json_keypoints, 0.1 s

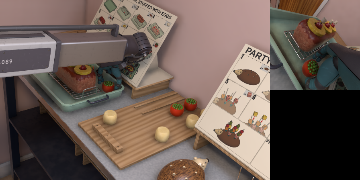R 689 198 39, 4 3 -100, -46 89 0, 58, tips 15 11 122, 24 84 123, 7 83 122, -8 32 78, -18 32 70. Base. Camera 82 -802 731, 51 69 -52, 84 -53 12
{"arm": {"points": [683.8, 195.0, 158.8, 707.0, 163.7, 38.8, 671.0, 232.8, 39.1], "thumb": [14.9, 11.0, 122.0], "index": [24.0, 84.3, 123.1], "middle": [6.6, 83.4, 122.5], "ring": [-8.5, 31.6, 78.1], "little": [-18.1, 32.1, 70.2]}, "base": [0.0, 0.0, 0.000]}

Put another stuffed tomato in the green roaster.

{"arm": {"points": [684.5, 194.2, 173.3, 707.6, 162.9, 53.2, 671.7, 231.9, 53.6], "thumb": [15.0, 10.5, 122.0], "index": [23.9, 83.7, 123.0], "middle": [6.5, 83.6, 122.5], "ring": [-8.5, 31.5, 77.7], "little": [-18.0, 32.3, 70.8]}, "base": [0.0, -0.2, 0.000]}
